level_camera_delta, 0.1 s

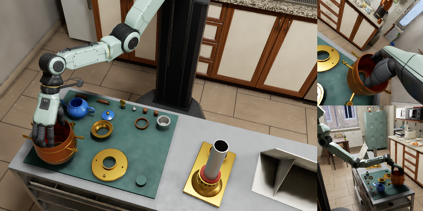R -349 931 628, 0 100 0, -23 0 -97, 91, tips 18 14 152, 27 124 149, 5 124 150, -16 126 145. Base. Camera 1093, 3 77 64, 100 -4 0

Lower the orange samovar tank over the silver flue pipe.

R500491501500500500524t513441478i500500500m496532488r495527487 B500500500
